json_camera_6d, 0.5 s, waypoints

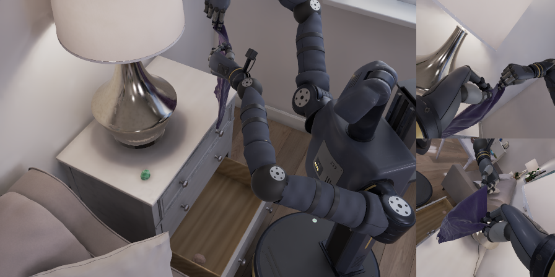R 29 -393 1503, -22 63 75, -24 71 -66, 0, tips 18 51 120, 28 57 126, 5 40 119, -10 42 56, -22 42 51. L 54 -294 1410, 17 -62 77, 97 22 -4, 0, tips 14 -40 125, 24 -48 125, 7 -50 126, -10 -43 56, -22 -42 51. Camera 2007, 1 -66 -75
{"right": {"position": [0.029, -0.393, 1.503], "rotation": [0.945, 0.328, 0.001, -0.245, 0.707, -0.663], "gripper": 0.000, "thumb": [0.018, 0.051, 0.120], "index": [0.028, 0.057, 0.126], "middle": [0.005, 0.040, 0.119], "ring": [-0.010, 0.042, 0.056], "little": [-0.022, 0.042, 0.051]}, "left": {"position": [0.054, -0.294, 1.410], "rotation": [0.143, -0.757, -0.637, 0.975, 0.219, -0.040], "gripper": 0.000, "thumb": [0.014, -0.040, 0.125], "index": [0.024, -0.048, 0.125], "middle": [0.007, -0.050, 0.126], "ring": [-0.010, -0.043, 0.056], "little": [-0.022, -0.042, 0.051]}}

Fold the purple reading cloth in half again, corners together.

{"right": {"position": [0.029, -0.397, 1.498], "rotation": [0.949, 0.317, 0.004, -0.236, 0.714, -0.659], "gripper": 0.000, "thumb": [0.020, 0.071, 0.109], "index": [0.020, 0.036, 0.117], "middle": [0.004, 0.036, 0.116], "ring": [-0.010, 0.042, 0.056], "little": [-0.021, 0.042, 0.051]}, "left": {"position": [0.055, -0.299, 1.405], "rotation": [0.143, -0.767, -0.625, 0.976, 0.215, -0.040], "gripper": 0.000, "thumb": [0.020, -0.076, 0.107], "index": [0.018, -0.032, 0.117], "middle": [0.005, -0.032, 0.116], "ring": [-0.010, -0.044, 0.055], "little": [-0.022, -0.042, 0.051]}}
